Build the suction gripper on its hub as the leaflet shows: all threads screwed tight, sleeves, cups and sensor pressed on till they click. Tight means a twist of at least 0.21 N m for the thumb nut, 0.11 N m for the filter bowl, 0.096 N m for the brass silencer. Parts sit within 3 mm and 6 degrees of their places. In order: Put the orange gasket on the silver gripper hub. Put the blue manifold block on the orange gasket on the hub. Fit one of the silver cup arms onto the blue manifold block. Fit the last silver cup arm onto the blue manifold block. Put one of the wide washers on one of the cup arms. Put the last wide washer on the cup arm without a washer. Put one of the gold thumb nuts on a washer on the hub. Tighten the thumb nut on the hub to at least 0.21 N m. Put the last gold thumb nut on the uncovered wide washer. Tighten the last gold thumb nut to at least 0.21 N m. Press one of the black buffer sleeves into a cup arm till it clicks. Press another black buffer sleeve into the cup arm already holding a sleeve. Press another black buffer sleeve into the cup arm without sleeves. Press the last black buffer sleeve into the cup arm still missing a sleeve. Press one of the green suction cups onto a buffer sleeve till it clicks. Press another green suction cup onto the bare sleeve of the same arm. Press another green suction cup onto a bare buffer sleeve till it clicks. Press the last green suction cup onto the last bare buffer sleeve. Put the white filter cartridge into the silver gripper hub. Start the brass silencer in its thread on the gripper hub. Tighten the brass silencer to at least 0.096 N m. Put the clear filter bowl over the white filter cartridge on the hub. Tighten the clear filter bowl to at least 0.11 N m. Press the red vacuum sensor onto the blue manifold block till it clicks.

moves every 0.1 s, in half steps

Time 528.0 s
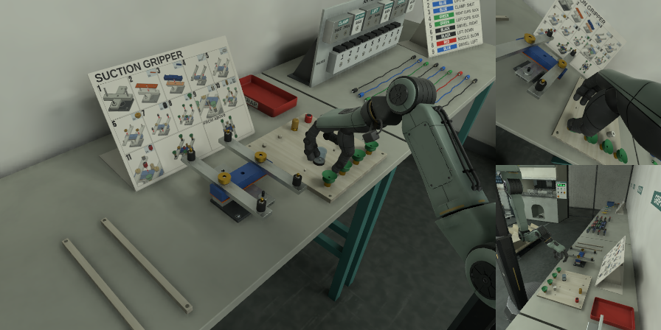C538 R551644435497600504427495569045t519524648i531589650m508589650r487549578e604622341

R538554537504502498500m500501500
R522542520
R510528506
R503514501
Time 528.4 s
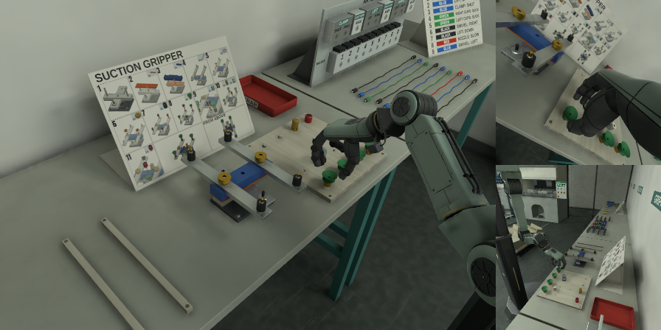C538 R558655442497600506428494569049t519522649i531590650m508590650r487549579e605622341

R500506500
hold
hold
hold
